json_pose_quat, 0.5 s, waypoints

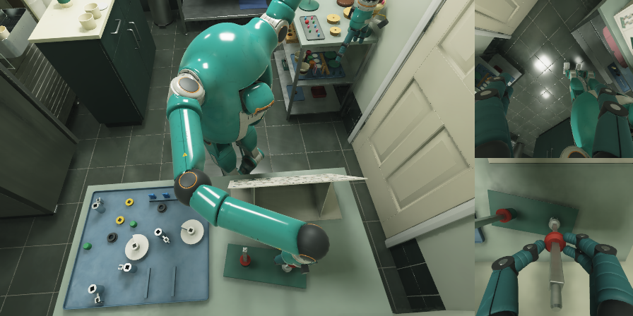R 569 -372 175, 0 0 -100, 67 74 0, 27, tips 0 -22 145, 12 22 146, -12 22 146. L 300 321 360, 0 0 -100, 0 -100 0, 126, tips 0 75 145, 12 -74 147, -12 -74 147. Base. Camera 540 -544 939, -36 37 -86, 75 66 -3
{"right": {"position": [0.569, -0.372, 0.175], "rotation": [0.002, 0.359, 0.933, 0.000], "gripper": 0.027, "thumb": [0.000, -0.022, 0.145], "index": [0.012, 0.022, 0.146], "middle": [-0.012, 0.022, 0.146]}, "left": {"position": [0.300, 0.321, 0.360], "rotation": [0.001, 1.000, -0.001, 0.002], "gripper": 0.126, "thumb": [0.000, 0.075, 0.145], "index": [0.012, -0.074, 0.147], "middle": [-0.012, -0.074, 0.147]}, "base": [0.000, 0.000, 0.000]}

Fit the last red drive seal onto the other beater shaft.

{"right": {"position": [0.569, -0.372, 0.176], "gripper": 0.038, "thumb": [0.000, -0.030, 0.146], "index": [0.012, 0.029, 0.146], "middle": [-0.012, 0.029, 0.146]}}
